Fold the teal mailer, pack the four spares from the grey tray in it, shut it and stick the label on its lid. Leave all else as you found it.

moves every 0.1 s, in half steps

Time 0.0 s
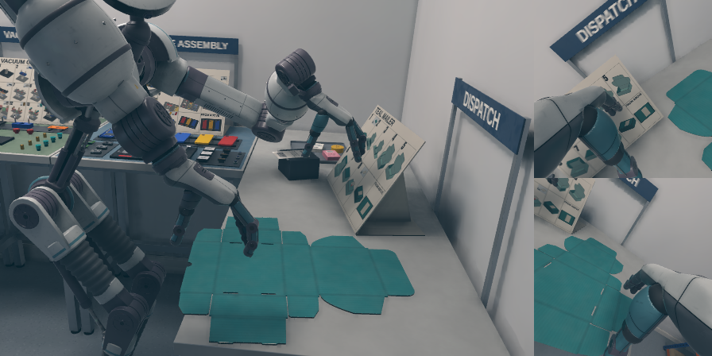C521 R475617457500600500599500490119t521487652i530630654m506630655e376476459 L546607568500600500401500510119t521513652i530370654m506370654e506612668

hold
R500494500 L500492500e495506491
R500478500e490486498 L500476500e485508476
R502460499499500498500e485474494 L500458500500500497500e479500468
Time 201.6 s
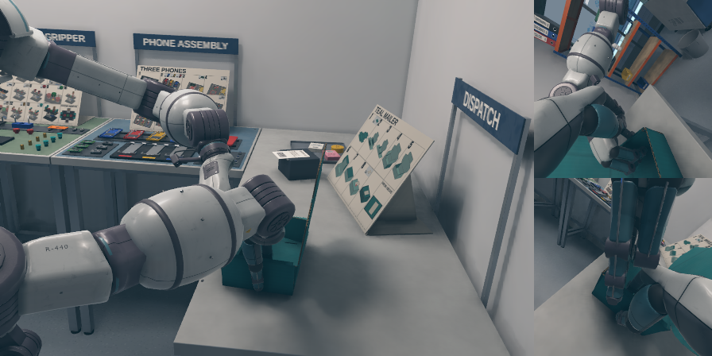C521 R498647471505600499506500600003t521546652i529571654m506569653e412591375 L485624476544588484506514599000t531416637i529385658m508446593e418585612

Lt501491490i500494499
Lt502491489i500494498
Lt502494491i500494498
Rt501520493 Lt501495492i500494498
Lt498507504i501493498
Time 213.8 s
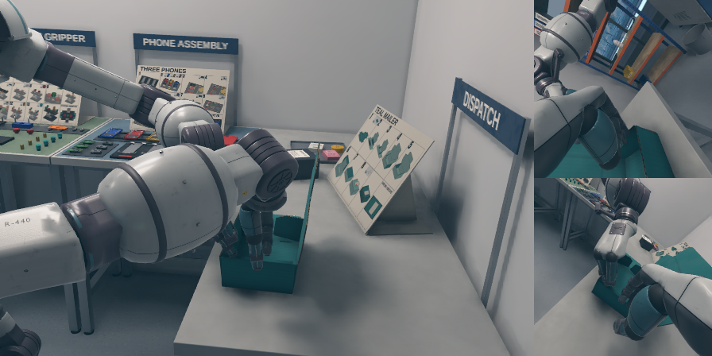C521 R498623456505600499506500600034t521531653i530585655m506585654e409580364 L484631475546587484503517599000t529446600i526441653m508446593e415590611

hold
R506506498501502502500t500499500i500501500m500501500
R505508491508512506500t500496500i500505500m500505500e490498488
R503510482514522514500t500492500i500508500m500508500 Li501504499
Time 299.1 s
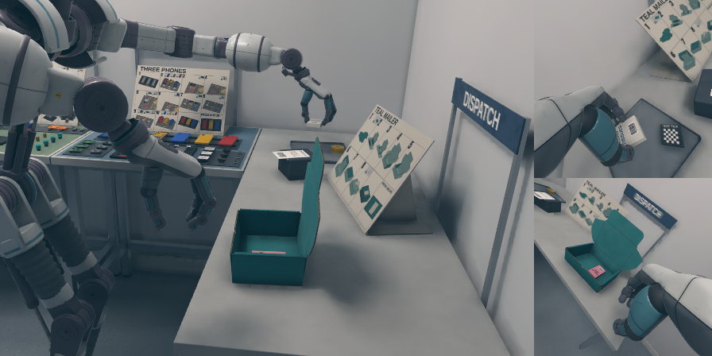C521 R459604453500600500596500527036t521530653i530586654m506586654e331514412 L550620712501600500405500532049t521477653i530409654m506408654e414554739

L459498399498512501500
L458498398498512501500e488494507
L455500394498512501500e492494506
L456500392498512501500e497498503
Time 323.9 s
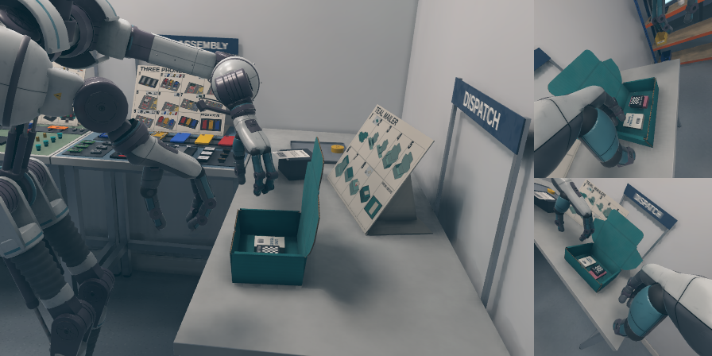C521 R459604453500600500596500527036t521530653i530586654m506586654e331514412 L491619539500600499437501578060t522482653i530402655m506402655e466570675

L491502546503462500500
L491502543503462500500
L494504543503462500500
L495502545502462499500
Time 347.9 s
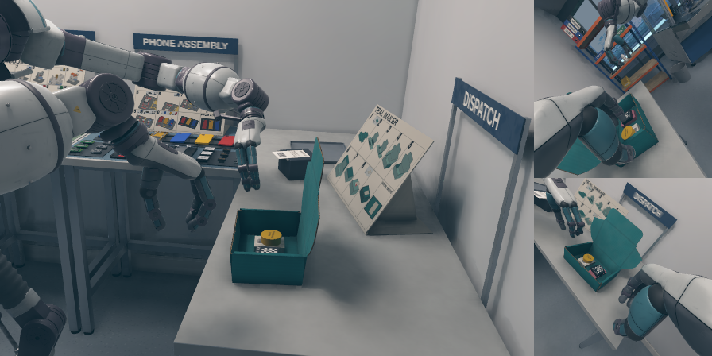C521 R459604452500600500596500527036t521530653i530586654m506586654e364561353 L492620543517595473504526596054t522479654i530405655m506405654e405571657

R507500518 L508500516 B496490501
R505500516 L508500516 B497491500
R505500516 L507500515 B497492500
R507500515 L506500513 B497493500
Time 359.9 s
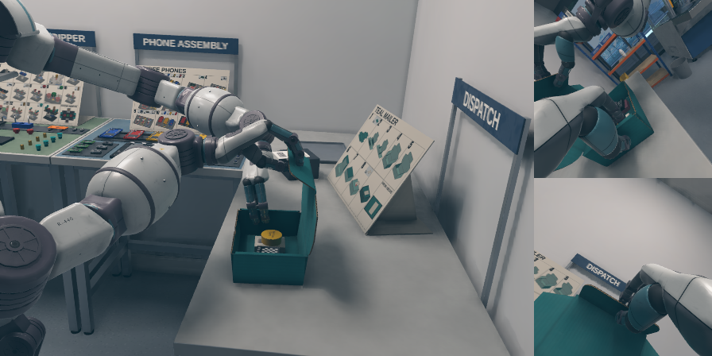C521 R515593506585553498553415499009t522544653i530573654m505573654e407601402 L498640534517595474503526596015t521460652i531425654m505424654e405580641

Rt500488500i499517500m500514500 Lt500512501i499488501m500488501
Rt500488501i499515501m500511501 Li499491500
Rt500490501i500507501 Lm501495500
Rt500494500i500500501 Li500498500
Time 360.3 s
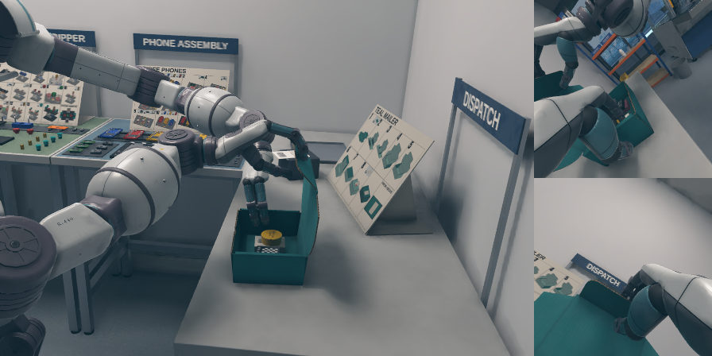C521 R515593506585553498553415499040t522529654i530591655m505588654e407601402 L498640534517595474503526596039t521472653i530413654m505412655e405580641

Ri500498500
hold
hold
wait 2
R492496499 L500490503
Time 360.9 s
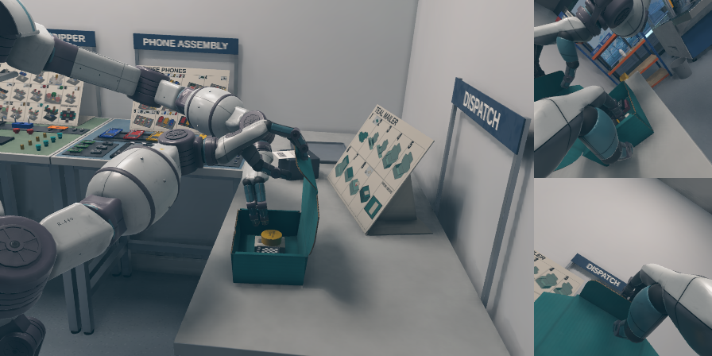C521 R515593506585553498553415499041t522527653i530589655m505589654e407601402 L498640534517595474503526596040t521472653i530412654m506411654e405580641

R459474494 L491454515
R432458483e483490467 L482420532
R436462449e471480439 L477412555
R457478416500500500500e454476419 L478422575
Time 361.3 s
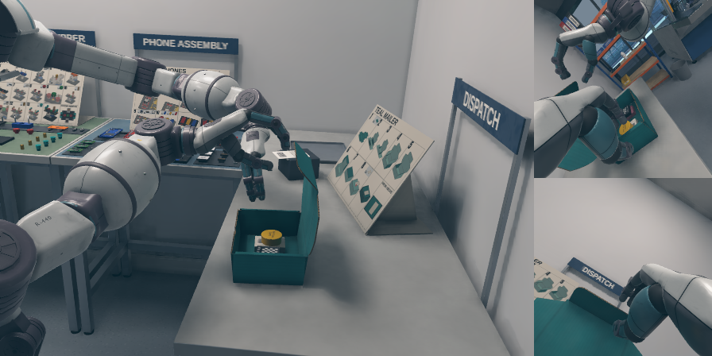C521 R503586498585553498553415499041t522527653i530589655m505589654e403599394 L494624543518595474503526596040t521472653i530412654m506411654e402573648

R478496400e445474411 L481440588
R492502398503500503500e442468413 L486450591500500503500
R503510405512498508500e441468421 L492458589495494507500
R509508416521496514500e446468431 L499460578490486510500
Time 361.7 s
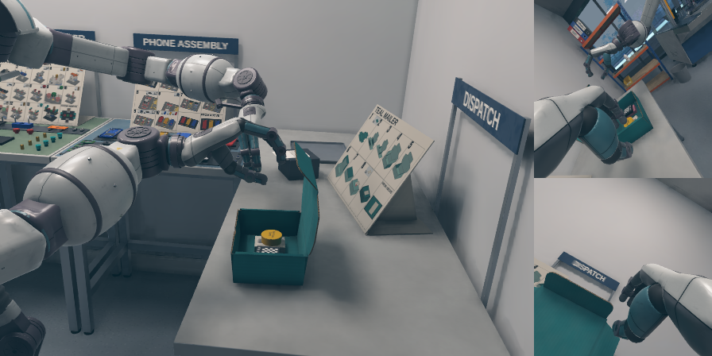C521 R501587478583556503556417495041t522527653i530589655m505589654e391593376 L492613562516595472499529596040t521472653i530412654m506411654e392566658

R513510433527494517500e456472446 L507472553485480517500
R518512452531492519500e468476461 L514482527482476520500
R522514464531494519500e477480472 L522490511482474520500
R523514468531494519500 L524494504482474520500
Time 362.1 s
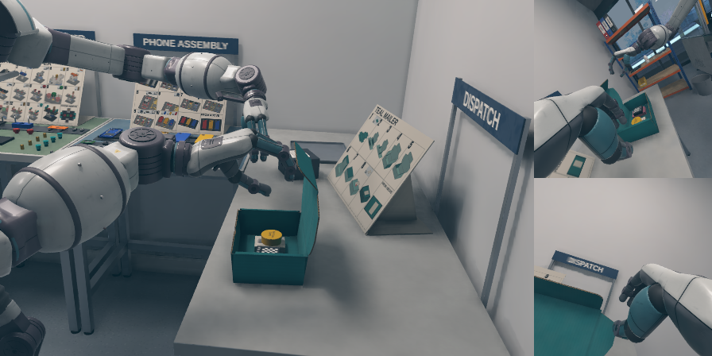C521 R505590469574564520567429480041t522527653i530589655m505589654e383588367 L494609567509592462478539590040t521472653i530412654m506411654e388565661

R524512473531492519500 L523492499481472518500
R523510474531492519500 L520494499481472518500
R518510475531492519500 L517494496481472518500
R520512474531494519500 L517496496481474518500e494500505
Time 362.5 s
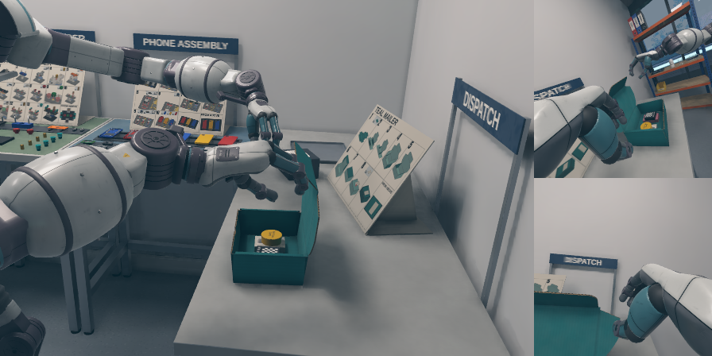C521 R509592464563567539578445470041t522527653i530589655m505589654e380585363 L499608566504587451455545577040t521472653i530412654m506411654e387567661

R521514472531494519500 L519496498481474518500
R523512474531492519500e492478484 L520494496482472520500
R523512474531492519500e493474485 L519492495482472520500
R521514475531494519500e494478487 L519492498483472517500
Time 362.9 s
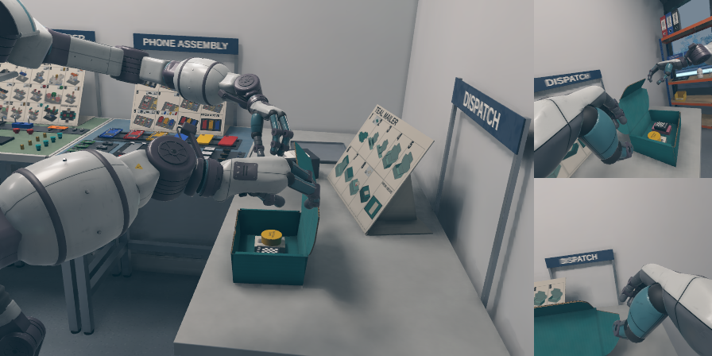C521 R513595459551564558586464464041t522527653i530589655m505589654e378581360 L503606565503581441434546559040t521472653i530412654m506411654e386566662

R520514474531494519500 L519498498483472517500
R520514474531492519500 L520498496481472518500
R523514474531492519500 L520494496481474518500
R524516475531492519500 L517496496481474518500
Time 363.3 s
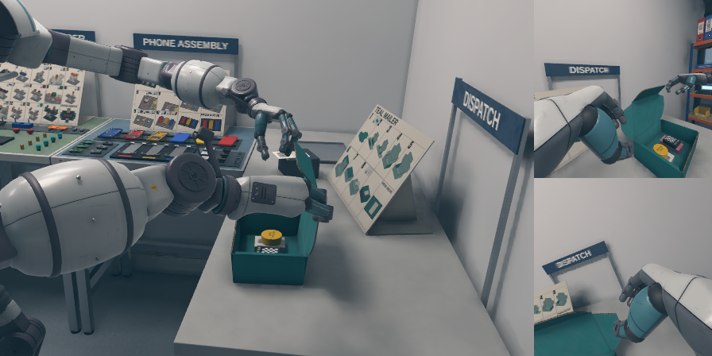C521 R517598455539554574592485463041t522527653i530589655m505589654e378576358 L507605564505572431418542539040t521472653i530412654m506411654e384566663

R522518477531492519500 L517496496481472518500
R519514476527494517500 L517496496483472517500
R512506483516498510500 L517496496483472517500
L518494493481472518500
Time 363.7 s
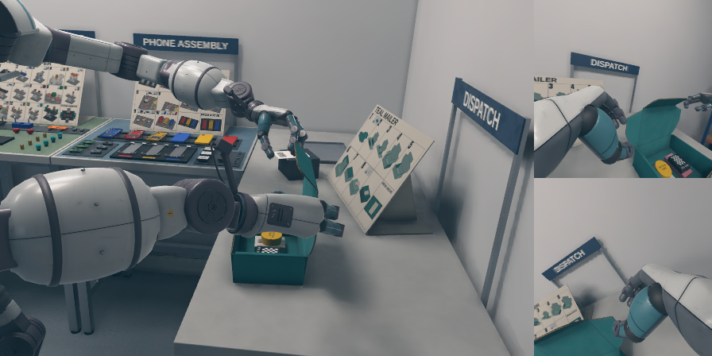C521 R520600451532545584594500465041t522527653i530589655m505589654e380569356 L512603562510563423407534515040t521472653i530412654m506411654e384564664

L516494495482472520500
L515494496484474518500
L513496497486478514500
L513498497487480513500
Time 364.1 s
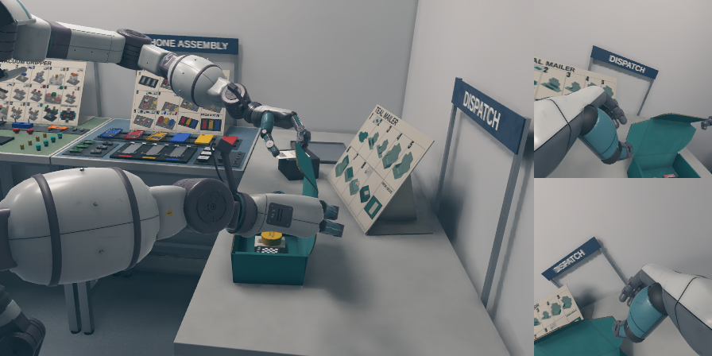C521 R520600451532545583593500464041t522527653i530589655m505589654e380569356 L515602561516556419403523496040t521472653i530412654m506411654e387554664

L512496498489482514500
L512494498490482513500
L512498498490482513500
L513496497489482512500
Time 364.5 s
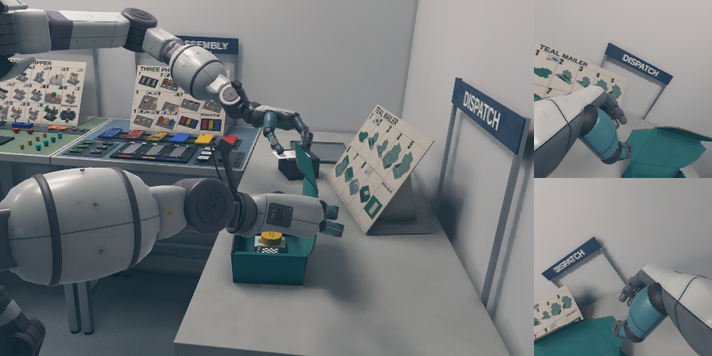C521 R520600451532545583593500464041t522527653i530589655m505589654e380569356 L518601561523549416403511480040t521472653i530412654m506411654e393538662

L515496496487480516500
L516496495485478517500
L512496496493484511500
L503500497
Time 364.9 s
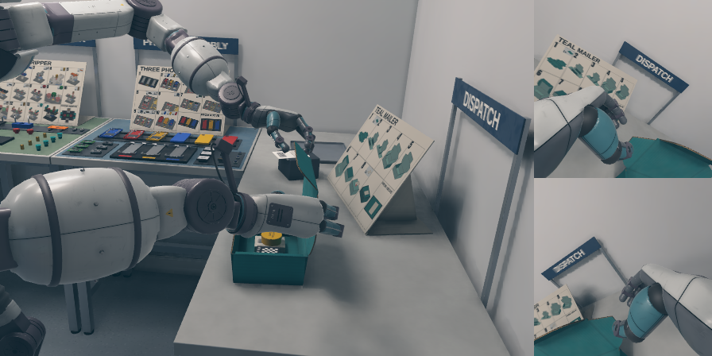C521 R520600451532545583593500464041t522527653i530589655m505589654e380569356 L520600560529545416405500467040t521472653i530412654m506411654e398527658

hold
L500500500500500500500
hold
hold
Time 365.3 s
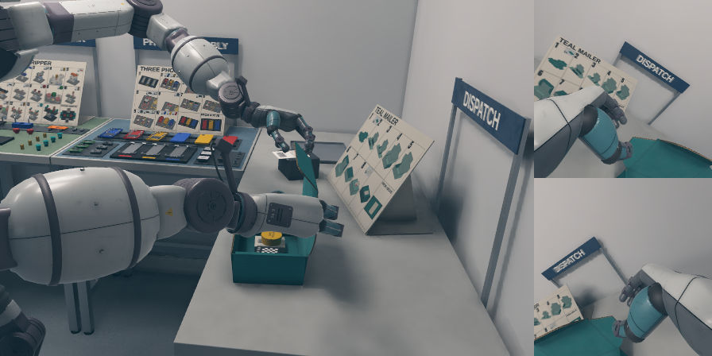C521 R520600451532545583593500464041t522527653i530589655m505589654e380569356 L520600560530545416406500467040t521472653i530412654m506411654e399526658

R512514531e520518518 L512518470
R524528558e536540538 L524534444
R525536559e534546539 L527538442
R521526542e522536531 L523526455
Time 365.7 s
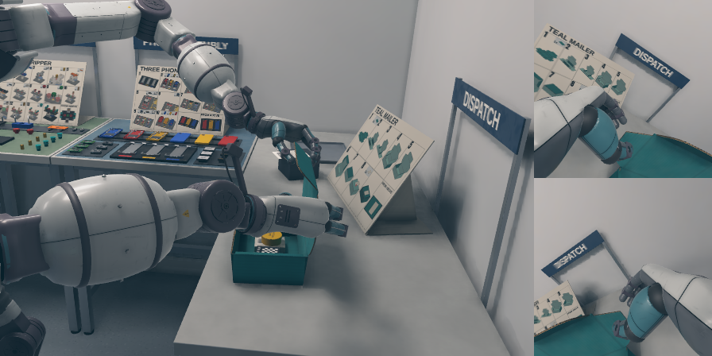C521 R524604460531545584594500465042t522527653i530589655m505589654e386575362 L524605551529545416406500467040t521472653i530412654m506411654e406528652

R511520535e517528525 L512518464500500500500
R504512530 L507510471
R501508517 L503508485
L502504493
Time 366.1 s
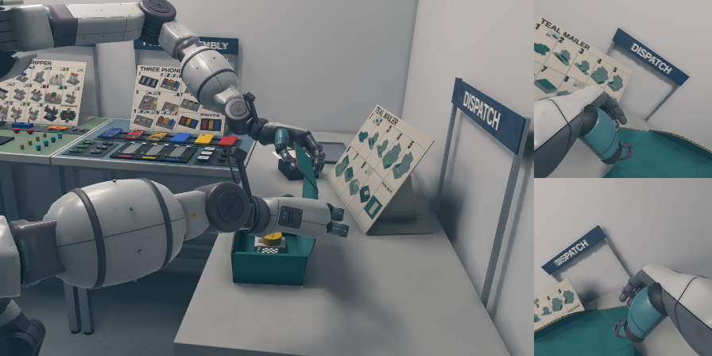C521 R526607466532545584594500465042t522527653i530589655m505589654e389580366 L526608545529545416406500467040t521472653i530412654m506411654e411530647

hold
hold
hold
hold
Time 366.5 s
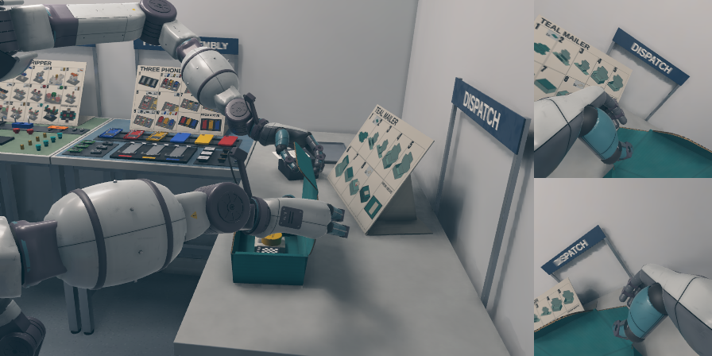C521 R526608466532545583593500464042t522527653i530589655m505589654e389580366 L526608545529545416406500467040t521472653i530412654m506411654e412529647

L498498501
R500500500
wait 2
Rt500503500i500496500m501496500 Lt500496500i500503500m500503500
Rt500504500i500495500m501495500 Lt500494500i500504500m500505500
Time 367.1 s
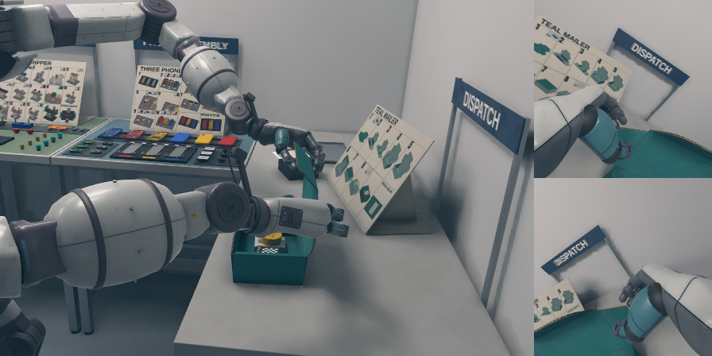C521 R526608466532545583593500464040t522528653i530588655m506588654e389580366 L526608545529545416406500467039t521471653i530413654m506412654e411529647

Rt500504500i500495500m500495500 Li500504500
Rt500504500i500495500m500495500 Lt500496500i500504500m500505500
Ri500495500m500495500 Lt500496500i500504500m500505500
Rt500503500i500495500m500495500 Li500504500m500505500
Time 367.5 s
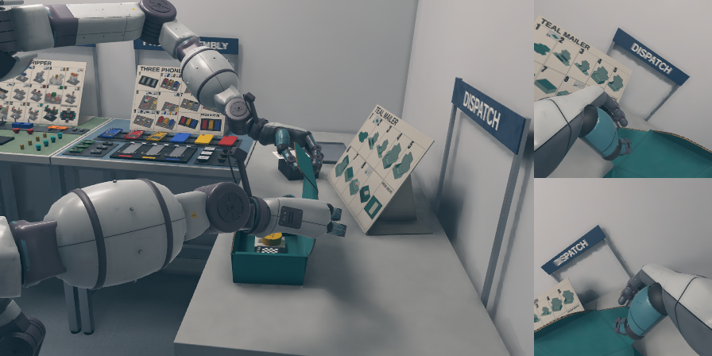C521 R526608466532545583593500464028t522532653i530581655m506581655e389580366 L526608545529545416406500467026t521465653i530418654m506419654e411529647

Rt499504500i500495500m500495500 Lt500496500i500504500m500505500
Ri500495500m500495500 Lt500496500i500504500m500505500
Rt500504500i500495500m500495500 Lt500496500i500504500m500505500
Rt500504500i500494500m500495500 Lt500496500i500504500m500505500
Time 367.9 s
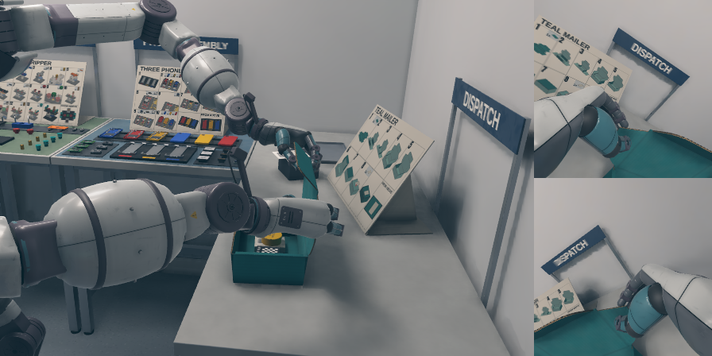C521 R526608466532545583593500464016t521537653i530574655m506574655e389580366 L526608545529545416406500467015t522460653i530424654m506426655e411529647

Rt500504500i500494500m500495500 Lt500496500i500504500m500505500
Rt500504500i500494500m500495500 Lt500496500i500505500m500505500
Rt500504500i500494500m500495500 Lt500496500i500505500m500505500
Rt500504500i500495500m500494500 Lt500496500i500505500m500505500
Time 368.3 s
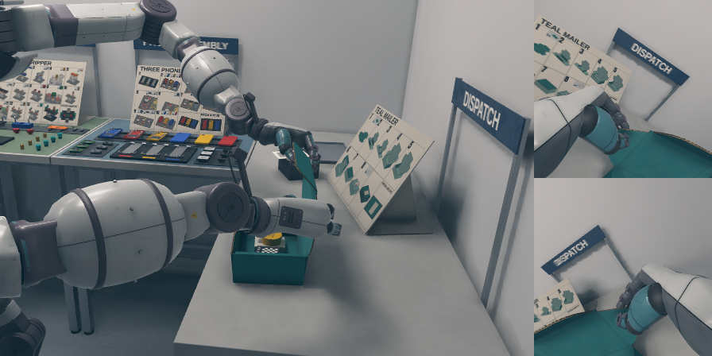C521 R526608466532545583593500464006t522542653i530568655m506568655e389580366 L526608545529545416406500467005t522456653i530429655m506431655e411529647

Rt500504500 Lt500495500i500505500m500501500
Rt500502500m500500499 Lt500501500i500505500
R498500501t501509497i500493497m500496497 Lt501491497i500505498m500505498
Rt502518493i499487494m500493496 Lt502481493i500510495m500509496
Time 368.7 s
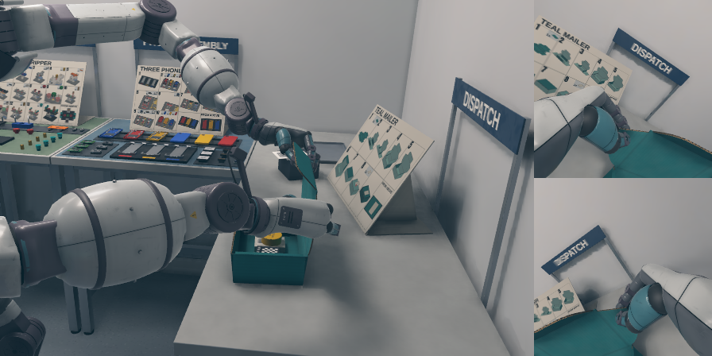C521 R526608466532545583594500465000t522545653i530563654m506566654e388580366 L526608545529545416406500467000t522454653i530434654m506432655e411529647

Rt503525490i499483492m501490495 Lt503473489i499514493m500511495
Rm501491496
Li499514494
hold
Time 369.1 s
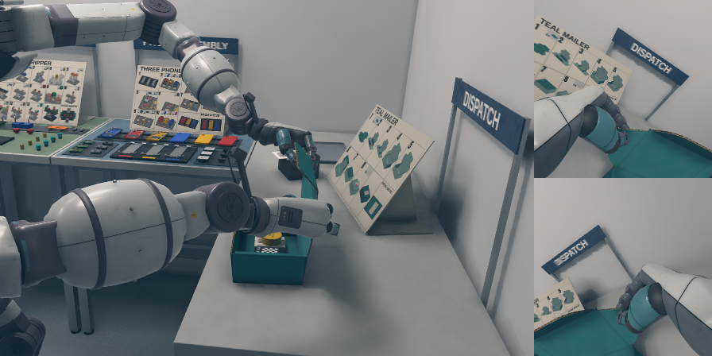C521 R526608466532545583594500465000t522546652i529563654m506565654e389580366 L526608545529545416405500467000t521452653i529435654m505433655e412529647

R496500501500506500500 L496500501497494500500
R488500504500516500500 L489502499492484496500
R482500507500522500500 L483502495491478495500
R479500509500526500500 L481502492489474493500
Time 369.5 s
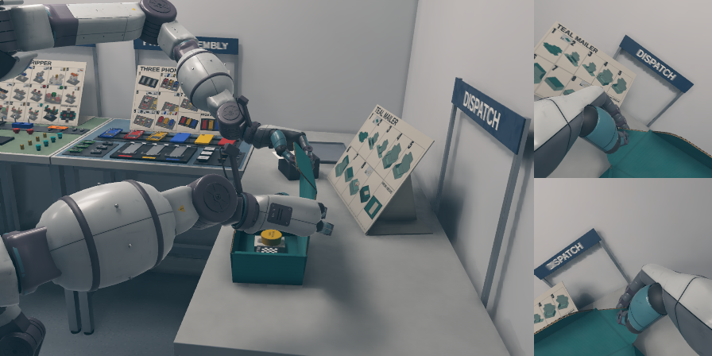C521 R523608467541546579589500454000t522546652i529563654m506565654e385588368 L524608545540540418410501456000t521452652i529434654m505433655e412529647

R482500512500526500500 L482502491488474494500
R483500514502526499500 L484504490488476494500
R483500517502526499500e489554534 L484504487487474493500
R482502520502528499500e495550538 L480504482485472491500e510550490
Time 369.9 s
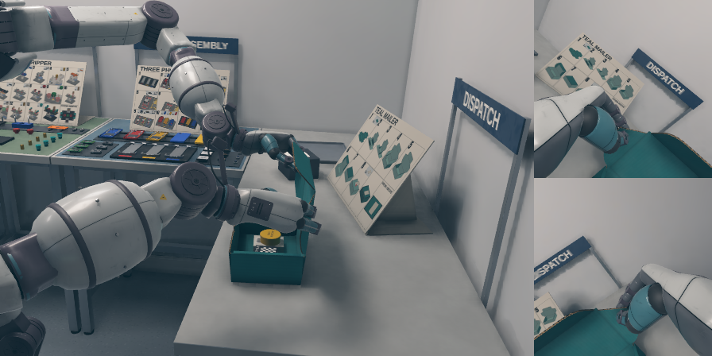C521 R520607468555546570578500438000t521546652i529563654m506565654e381600374 L521608544557531424420501440000t521451652i529434654m505433655e413533646

R481500521500528500500e500552544 L481504480486472489500e511562488
R481500524500528500500e504552549 L481504480484472487500e518558478
R482500528502530499500e507552556 L479504474486470489500e523560471
R478500533502534499500e514554568 L472502466490466490500t504477491i500516493m502511495e525568464
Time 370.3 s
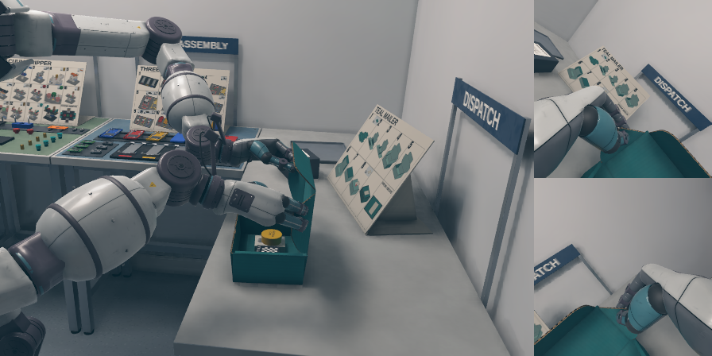C521 R516607471569545556563500422000t522546652i529563654m506564654e381610383 L517608542575520437435500424000t521451652i529433654m505433654e416544642

R478500530500530500500e516546564 L474502465496472495500e516576469
R485500525500520500500e511528545 L483500470500482500500e493584488
R494498518500510500500e510514528 L494498479501490504500e474594503
R497500518500506500500 L495498481502496506500m500509496e463606505
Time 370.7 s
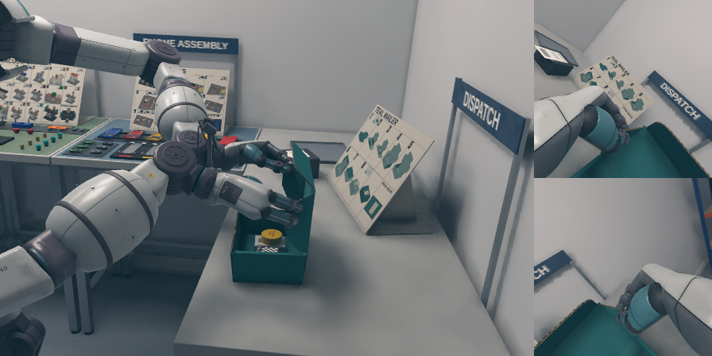C521 R514607474576545546552500415000t522546652i529564654m506563653e383617392 L514608538582521447446500416000t521452653i528434654m507435654e415561640

R495502517500504500500 L494498487502496506500e453616502
R495500517500504500500 L497496487504496505500e451620491
R495500517500506500500t502524491i500482493m500495498 L497496490504494505500e452620479
R495500517500506500500 L496498488504494505500e458610470
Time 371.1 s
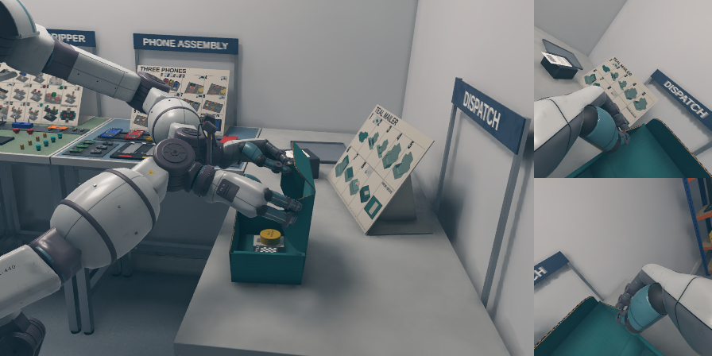C521 R513607476578546542547500412000t524545653i533564655m506562653e384619396 L514608536583529452450500413000t521452653i528434654m506435654e405585638

R494500518500506500500 L496498485504494505500e463602461
R496498524500506500500t498525490m501497498 L498496478505494509500e464614439
R496502529500508500500 L499498473507492515500e469620417
R497498534499510498500 L499498470508490516500e481602407
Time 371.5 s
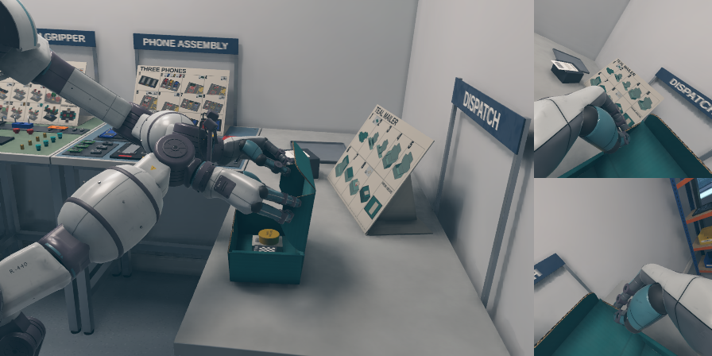C521 R512607478581546536540501408000t526545653i536565655m507561652e386621401 L513607534583538460457500410000t522453653i528433654m506434655e398608627

R499498537499508498500 L499498467508490516500e496572410
R500500531t498525490i493482492m500496498 L500502472504496512500e502540439
R501502523
hold
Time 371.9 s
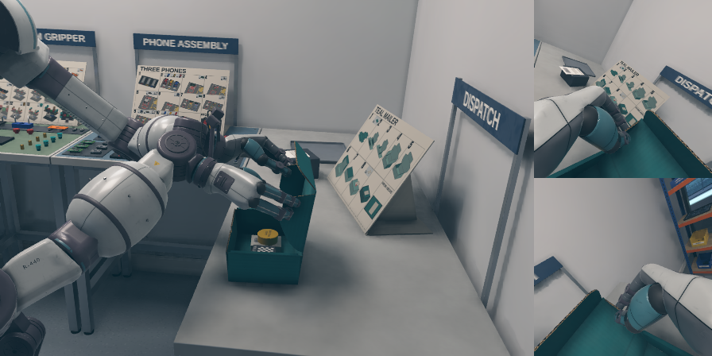C521 R512607480583545531535500406000t525545653i530567656m506563653e389623407 L513607532583544466462501408000t522453653i528431654m506433655e397617615

R500504518500494500500
Ri499479490m500493496
hold
R498506517 L499504486
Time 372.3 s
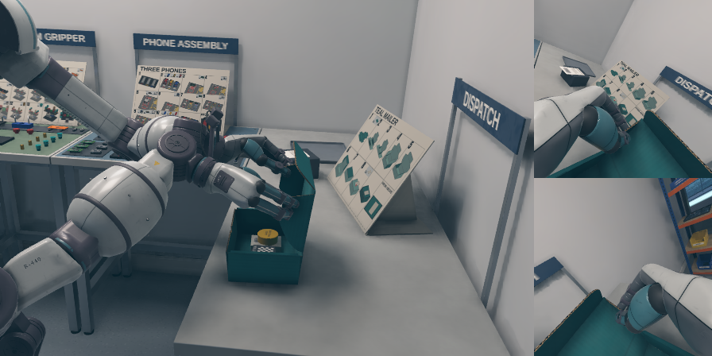C521 R512607481584545531535499406000t523545653i526567655m505564653e389623407 L513607532583544467462501407000t522453653i528431654m506433655e397618615

R481514518 L486512489e482518497
R462524520 L468518492498508504500e461534496
R454532519 L457526491e456534500
R455534518503496503500 L457530489
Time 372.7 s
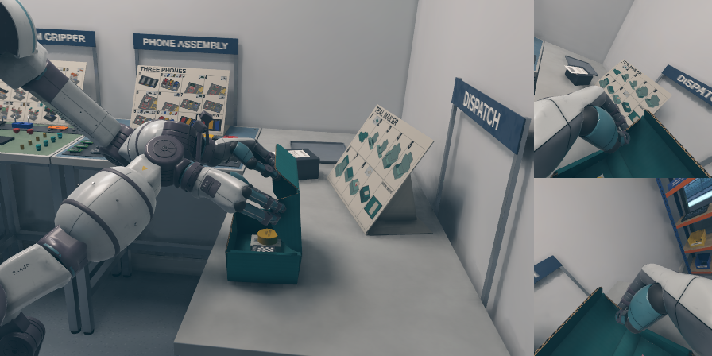C521 R504610482584545531535499406000t523547652i526567655m505565654e385625406 L506610532583544465461501408000t522452653i528431654m506433655e390623614

R459536513 L460536489
R457548514503494503500e462516485 L458548490
R459556513e462514482 L458556490
R466558512e463514486 L464558491
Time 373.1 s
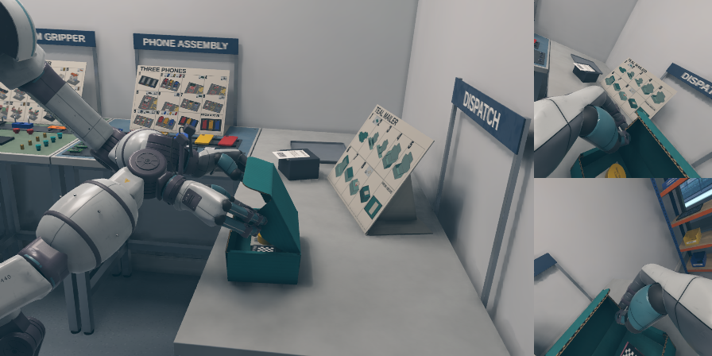C521 R495619482584544531534499406000t524546652i526568655m505563653e377629404 L496618532583544465461501408000t523452653i528430655m506435655e382627617

R475558510e466512489 L472560491
R479558506i503478492m501494498e468510490 L478560495
R489544499e477504485 L488544504
R495524491 L499524511t501475489m500507496
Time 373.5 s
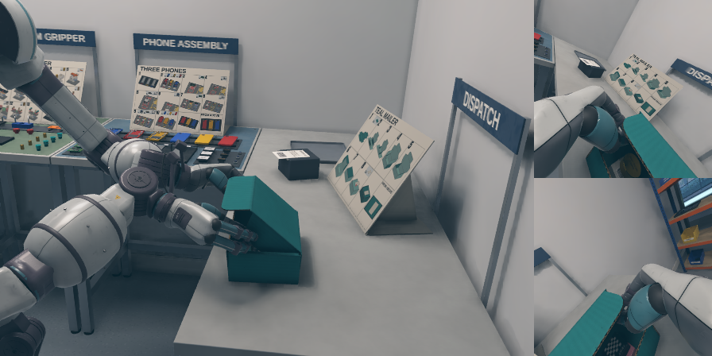C521 R491628482584545531535500406000t525546653i529567656m506561653e370631402 L492627533583544465461501408000t523452653i528431654m506436654e376629619

R501508494 L502510509
hold
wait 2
Rt500514495i500489496m500498499
Rt500501500i500499500m500499500
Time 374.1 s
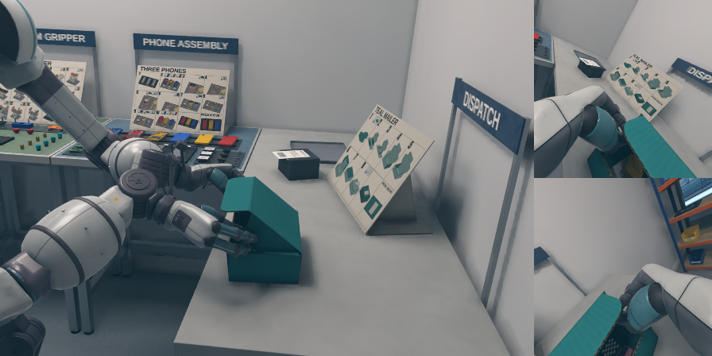C521 R491628480584545532535500407000t524545653i530566655m506561653e369631401 L492628535582545464460500408000t522452653i528432654m506435654e375629621

Rt500499500i500501500m500501500
hold
Rt500500499i500500499m500502500
Rt500500499i500500499m500502500
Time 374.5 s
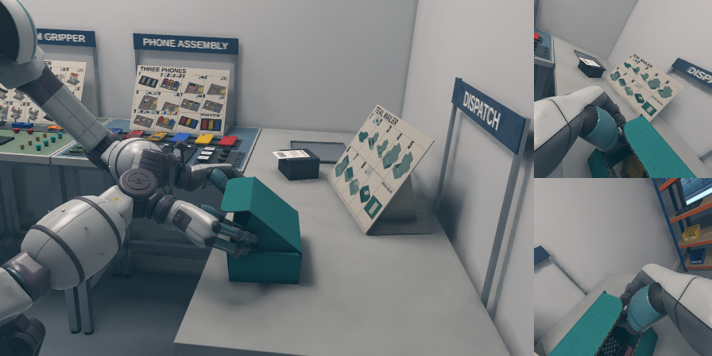C521 R491628481583545532536500407002t525543653i530568656m506562653e369631400 L492628535582545464460500408000t522452653i528432654m506435654e375629621

Rt500496499i499504499m500505500
R501502502t498491500i500514500m500512501
Rt498490501i500516500m500514501
Rt498490501i500515498m500509500
